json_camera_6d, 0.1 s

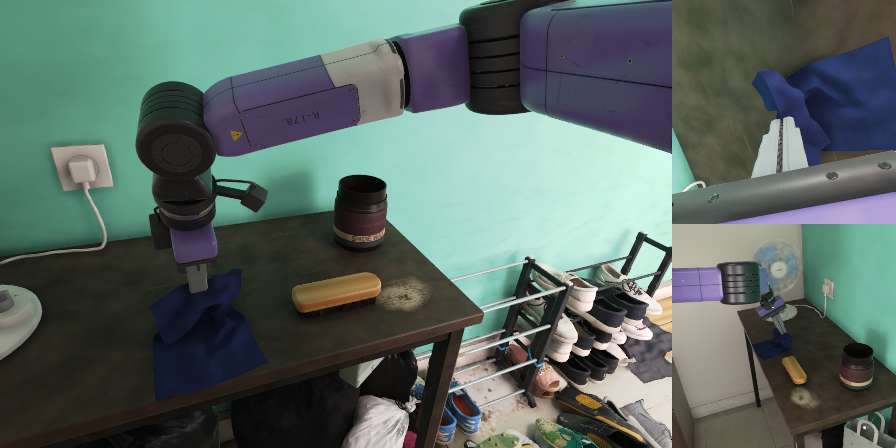R -204 83 588, -17 68 71, 37 72 -59, 2. Camera 443, 4 -88 -48
{"arm": {"position": [-0.204, 0.083, 0.588], "rotation": [0.912, -0.163, 0.376, 0.371, 0.716, -0.591], "gripper": 0.002}}

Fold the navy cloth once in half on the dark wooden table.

{"arm": {"position": [-0.201, 0.089, 0.584], "rotation": [0.912, -0.162, 0.376, 0.366, 0.734, -0.572], "gripper": 0.000}}
